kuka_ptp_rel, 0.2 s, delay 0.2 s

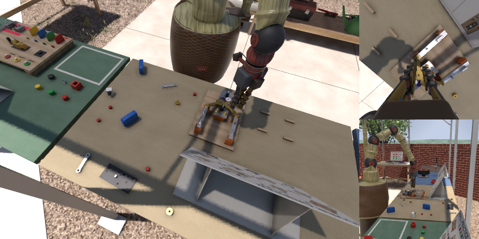R joints -15 11 39 102 0 28 -16, 492 126 954, 0 0 -100, 52 -85 0, 17. Torso joints 315. Base. Camera 950 -89 1501, -55 -1 -83, -7 100 4

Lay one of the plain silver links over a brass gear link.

PTP_REL {A1 5.45, A2 -3.61, A3 1.43, A4 4.64, A5 -0.15, A6 -2.57, A7 10.73}
GRIP(40.1)
